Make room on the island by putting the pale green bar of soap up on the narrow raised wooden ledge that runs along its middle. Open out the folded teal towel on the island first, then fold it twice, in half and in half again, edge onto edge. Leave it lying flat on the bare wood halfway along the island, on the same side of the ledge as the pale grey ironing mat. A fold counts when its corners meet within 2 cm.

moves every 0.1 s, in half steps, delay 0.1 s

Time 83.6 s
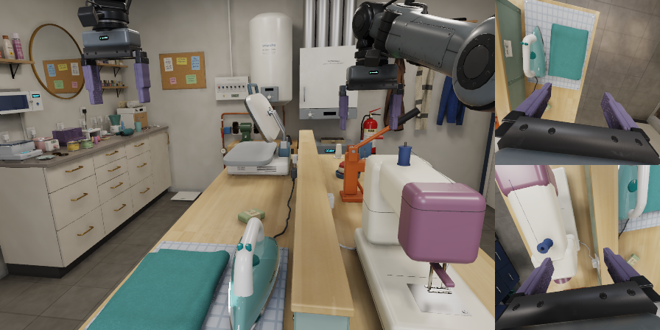C514 R566525421500600500401500517094e571497335 L436506408500600500401500517094e406408345

hold
B500499502
B502495507
B504489513
B506483520
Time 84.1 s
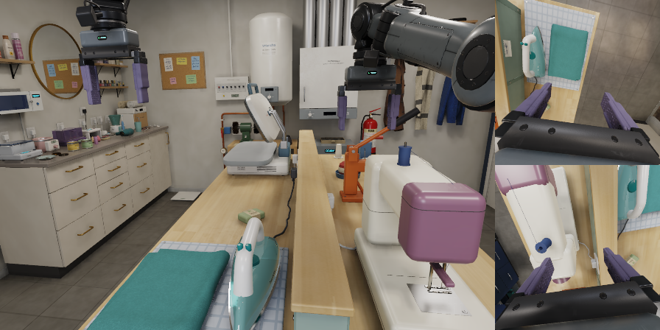C514 R565525422500600500401500516094e571497335 L436506407500600500401500516094e406408345

B507478527
B509474534
B511469539
B513464545
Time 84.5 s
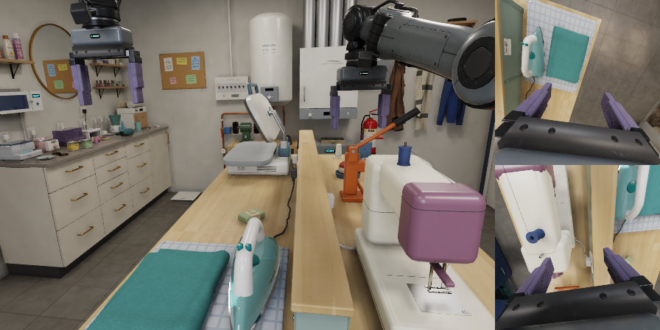C514 R561525427500600500400500507094e575497341 L434506401500600500400500507094e410408337

B514460551
B516457556
B518453560
B520449565
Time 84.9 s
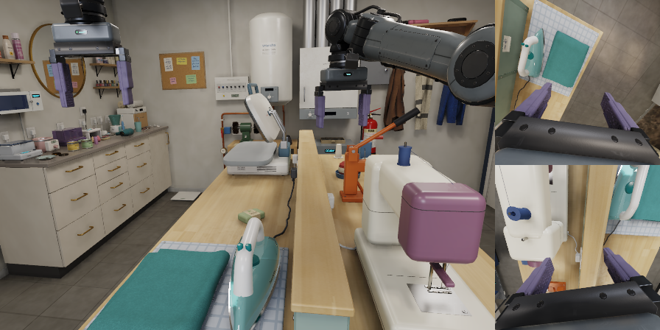C514 R554525436500600500400500491094e581497353 L433506390500600500400500490094e419408324

B521446570
B522444573
B523441576
B524439578
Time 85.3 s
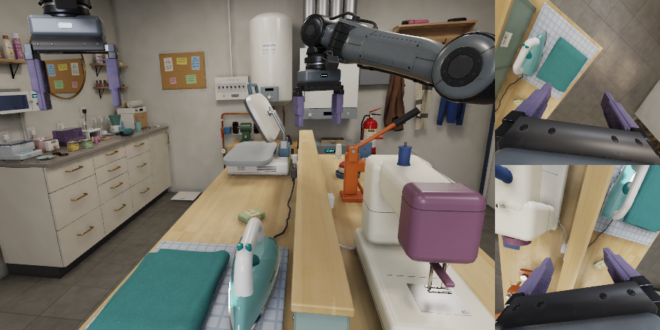C514 R542525447500600500405500469094e586497371 L433506376500600500405500469094e434408308

B525438580
B525437581
B526436583
B526436583
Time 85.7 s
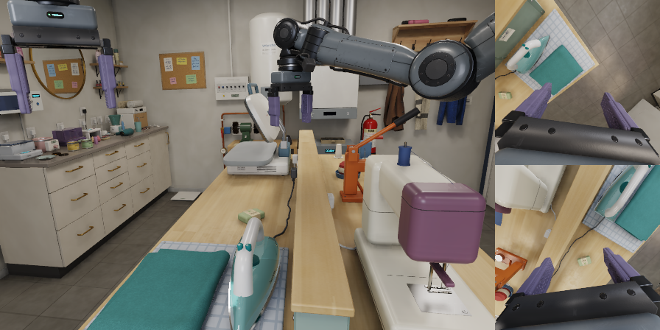C514 R526525456500600500415500447094e588496393 L438506360500600500415500447094e455408294

B526436582
B525436582
B525438581
B524439579
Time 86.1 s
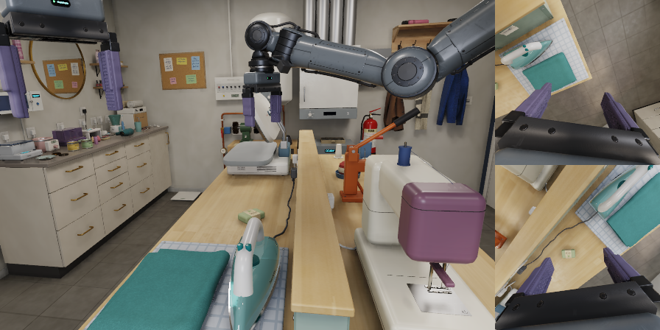C514 R508525460500600500432500427094e583496415 L447506345500600500432500427094e480408286

B523441577
B522443573
B522445570
B520449566
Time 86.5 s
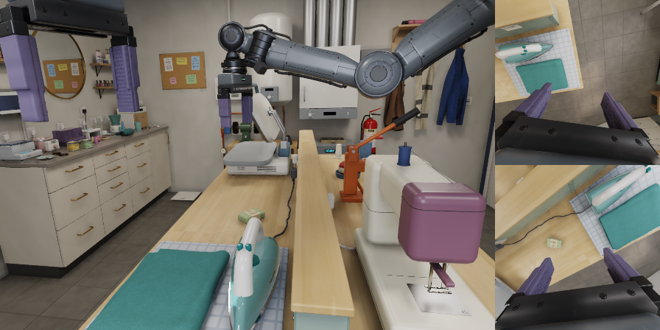C514 R489525460500600500453500412094e572496438 L460506333500600500453500412094e510408284

B518452562
B517456557
B515459552
B513463547
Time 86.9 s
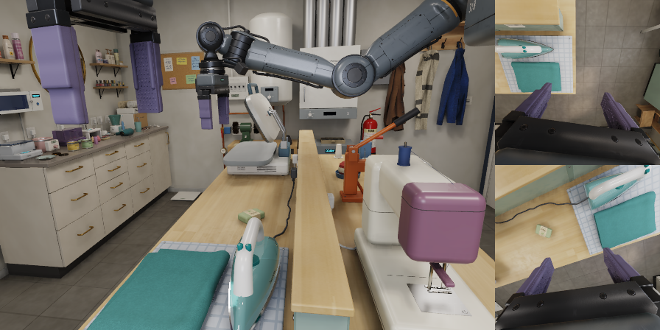C514 R477525457500600500468500405094e564497447 L469506327500600500468500405094e524408287

B511468541
B510473535
B508478528
B506483522
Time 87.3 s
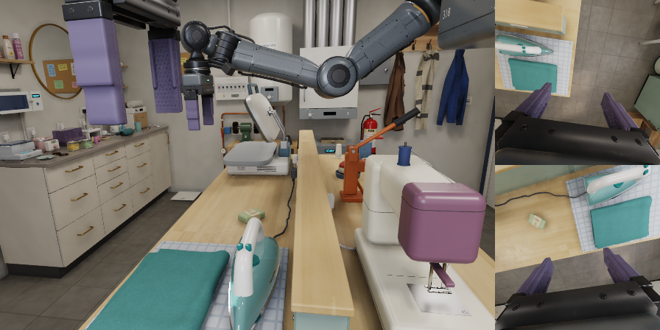C514 R469525453500600500479500402094e555497455 L476506324500600500479500402094e537408291

B504488516
B502493509
hold
hold
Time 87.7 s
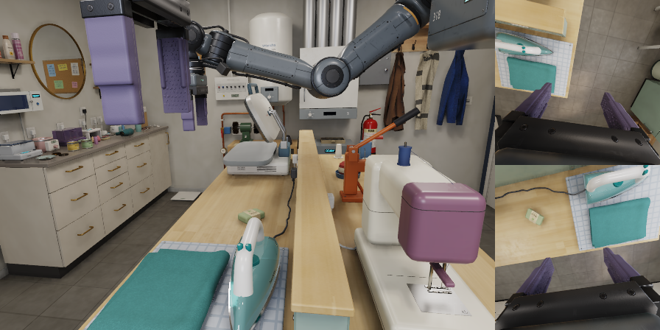C514 R466525452500600500483500401094e552497457 L479506323500600500483500401094e542408292

hold
hold
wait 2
L500498496
L500496489
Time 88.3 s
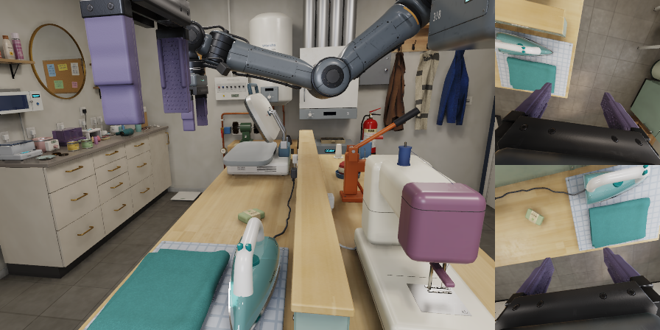C514 R466525452500600500483500401094e552497457 L479506322500600500483500401094e542408293

L500492485501500502500
L502490480
L504490472501500502500
L503488471502500504500e521494483
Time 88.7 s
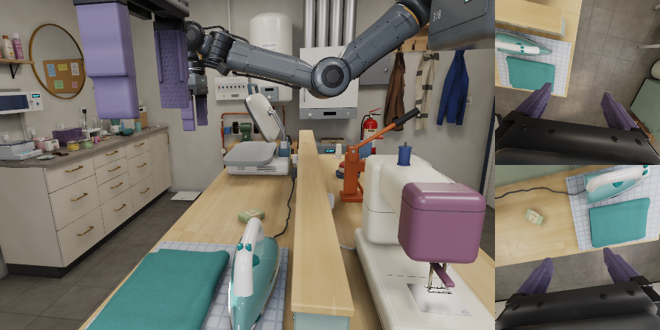C514 R466525452500600500483500401094e552497457 L479504319499600500483500401094e544408291

L505486465502500504500e525494481
L508486462503500503500e528498478
L509486459503500503500e531498476
L510486457504500505500e534500473
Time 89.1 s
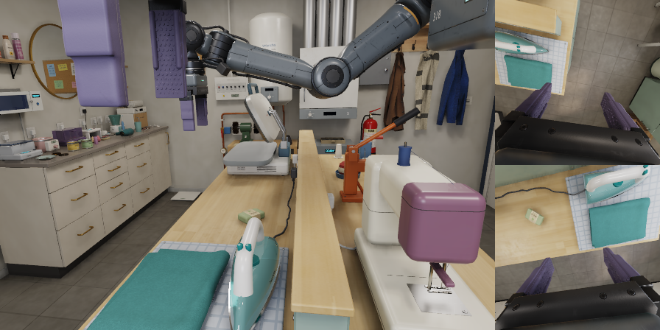C514 R466525452500600500483500401094e552497457 L480501312497600502483502401094e549407286

L514488455506502504500e538504471
L517490456506502504500e538506471
L519492457506502504500e539512469
L520496459509504505500e541514468
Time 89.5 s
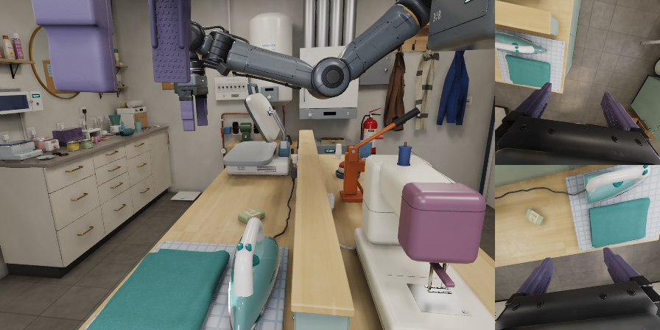C514 R466525452500600500483500401094e552497457 L483498302494600507482505402094e557408280

L523502462510506504500e544518469
L524504469510506504500e544524469
L524508475511506506500e541532468
L523514482513510505500e539536469
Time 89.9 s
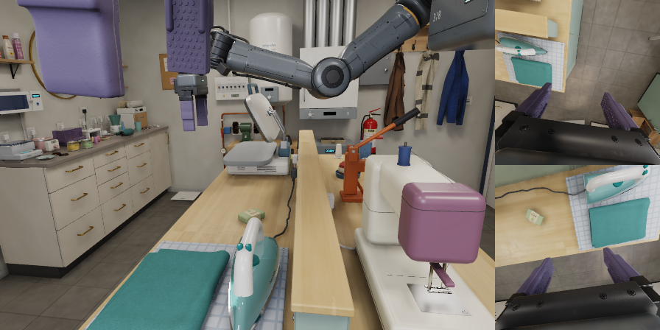C514 R466525452500600500483500401094e552497457 L487498294490598515478512403094e566412272

L522520491516512507500e536538472
L522522500516514508500
L519524509518516508500
L514528523518518508500
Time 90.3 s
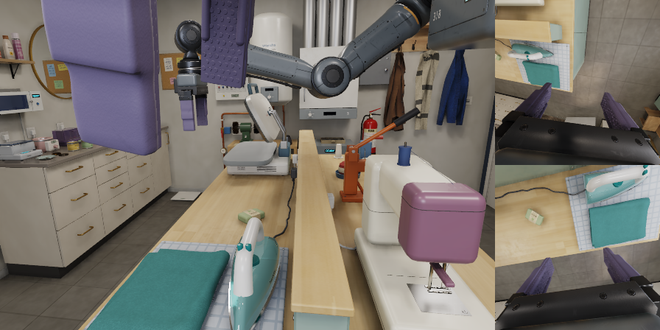C514 R466525452500600500483500401094e552496457 L492502291487595527468522408094e575421266

L509530533519520509500e517562482
L506530545520524511500e511570485
L500528558521528513500e501566491
L497524571521530515500e494560496
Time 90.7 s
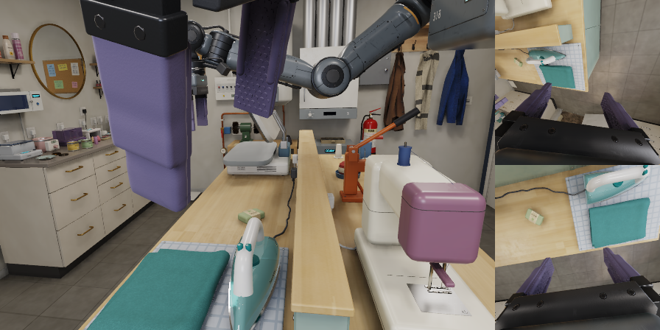C514 R466525452500600500483500401094e552497457 L495508298486589543453532418094e578435262

L494520580519532516500
L491514590520536518500e476562505
L490508597520538518500e466558512
L487500605519540520500e457554517
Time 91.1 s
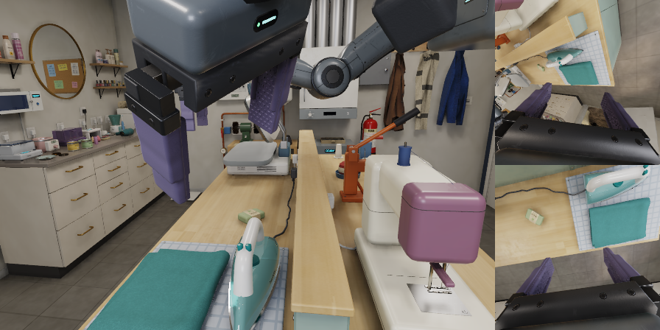C514 R466525452500600500483500401094e552497457 L494513316489580560430536439094e575448262

L487496611515542522500e453546523
L491488614514544524500e446536526
L493480615515544526500e442526528
L498474616513546527500e440520533
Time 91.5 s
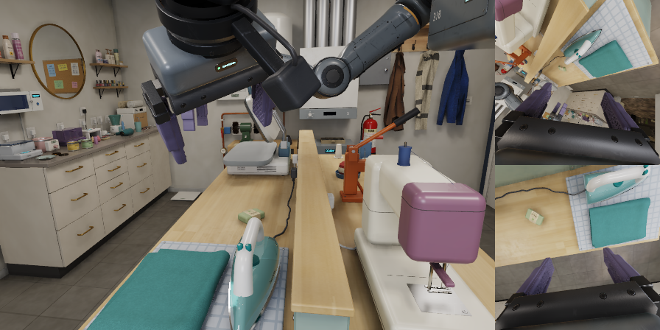C514 R466525452500600500483500401094e552497457 L492512340498570572409529470094e564459267

L501470614509548527500e434512540
L506466610507548527500e431502543
L510464604506548530500e436492544
L514464598504548531500e437480545
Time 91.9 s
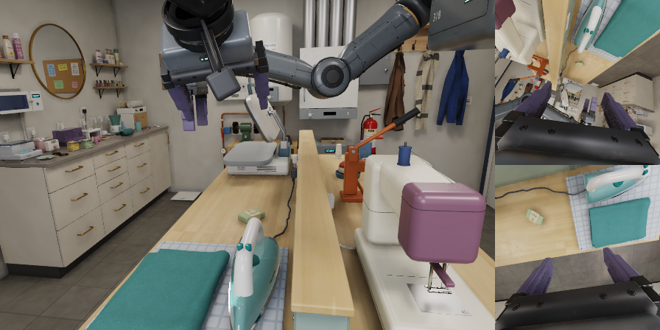C514 R466525452500600500483500401094e552497457 L493505366511565575401510507094e550461276

L518464592501548530500e434468549
L521466582500548530500e440458548
L523468573497548529500e446454552
L524470564495546530500e452452552
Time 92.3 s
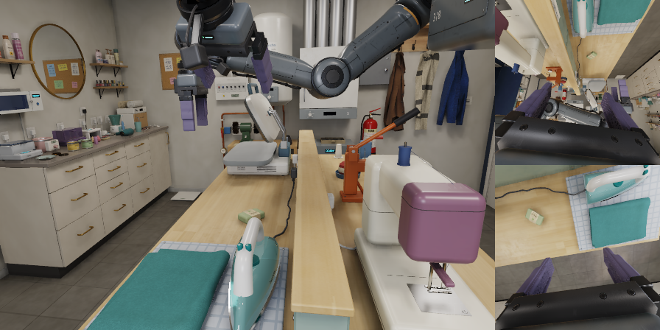C514 R466525452500600500483500401094e552497457 L497498386523568570411487543094e536455287

L523472556494544528500e455444549
L523476545492542527500e463440547
L520478537490540528500e471436551
L516482528488540529500e477434548
